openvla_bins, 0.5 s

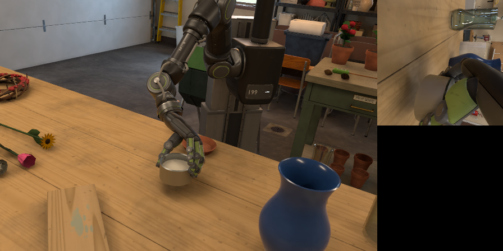R -20 100 746, -30 92 -26, 93 22 -29, 71, tips 15 0 113, 26 87 113, 7 88 115, -12 85 111, -28 83 97. Camera 471, 7 -90 -44

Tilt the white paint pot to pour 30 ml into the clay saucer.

142 81 174 132 74 102 171 128 128 128 128 128 128 128 128 128 128 128 128 128 128 128
